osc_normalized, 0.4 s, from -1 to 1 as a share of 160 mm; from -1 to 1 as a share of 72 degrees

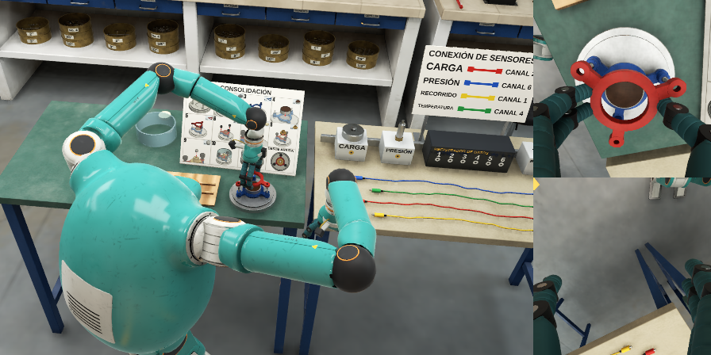R 297 -383 162, 0 0 -100, 0 100 0, 126, tips 0 -75 146, 12 74 147, -12 74 147. L 461 0 89, -1 0 -100, 97 23 -1, 65, tips 0 44 145, 12 -37 147, -12 -38 146. Base. Camera -615 -771 1260, 62 42 -66, 58 -81 4

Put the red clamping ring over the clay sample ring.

[0.000, 0.000, 0.000, 0.000, 0.000, 0.000, -1.00, 0.000, 0.000, 0.000, 0.000, 0.000, 0.000, 0.000, 0.000, 0.000, 0.006, -0.009, -0.041, -0.007, 0.007, -0.011, 0.21, 0.000, 0.000, 0.000, 0.000, 0.000, 0.000, 0.000, 0.000, 0.000, 0.000, 0.000, 0.000]
